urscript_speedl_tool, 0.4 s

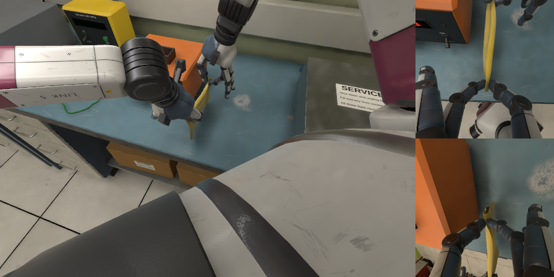R 1 392 510, -28 95 10, 90 30 -32, 0, tips 0 -7 145, 23 84 143, 0 10 146, -23 77 145. L -60 393 351, 16 90 40, 94 -2 -34, 0, tips 0 15 146, 23 -91 138, 0 -3 148, -23 -88 140. Camera 505, 0 82 58, 100 0 0

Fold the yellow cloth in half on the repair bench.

speedl(in_tool([0.002, 0.075, -0.048, -0.23, 0.00, 0.00]), a=5) # right
rq_move(254) # right
set_thumb([0.000, 0.000, 0.000]) # right
set_index([0.000, 0.000, 0.000]) # right
set_middle([0.000, 0.000, 0.000]) # right
set_ring([0.000, 0.000, 0.000]) # right
speedl(in_tool([0.010, 0.086, -0.019, -0.09, 0.03, -0.04]), a=5) # left
rq_move(254) # left
set_thumb([0.000, 0.000, 0.000]) # left
set_index([0.000, 0.000, 0.000]) # left
set_middle([0.000, 0.000, 0.000]) # left
set_ring([0.000, 0.000, 0.000]) # left
